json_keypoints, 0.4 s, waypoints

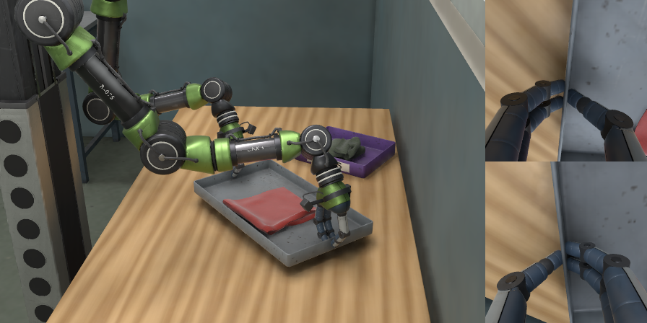R 672 -179 56, 0 0 -100, -65 76 0, 0, tips 0 -9 145, 12 6 145, -12 5 147. L 383 157 57, -1 0 -100, 65 -76 -1, 0, tips 0 7 144, 12 -8 146, -12 -8 147. Base. Camera 672 -1487 877, -14 89 -43, 99 14 -3
{"right": {"points": [672.4, -179.1, 175.5, 678.4, -187.0, 55.5, 665.4, -171.8, 55.5], "thumb": [0.0, -9.4, 144.9], "index": [11.5, 5.6, 145.4], "middle": [-11.5, 5.3, 146.6]}, "left": {"points": [383.9, 156.4, 176.8, 389.6, 149.2, 56.7, 376.6, 164.4, 56.8], "thumb": [0.0, 7.0, 144.2], "index": [11.5, -8.0, 146.2], "middle": [-11.5, -7.9, 147.0]}, "base": [0.0, 0.0, 0.000]}

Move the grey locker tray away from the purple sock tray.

{"right": {"points": [668.4, -168.6, 146.3, 675.8, -175.9, 26.3, 661.9, -161.5, 26.2], "thumb": [0.0, 15.2, 130.8], "index": [11.5, -10.7, 136.2], "middle": [-11.5, -15.0, 135.8]}, "left": {"points": [363.8, 146.6, 149.9, 370.2, 139.1, 29.8, 356.2, 153.5, 29.9], "thumb": [0.0, -15.2, 131.5], "index": [11.5, 12.0, 136.2], "middle": [-11.5, 14.8, 135.4]}, "base": [0.1, 0.0, 0.000]}
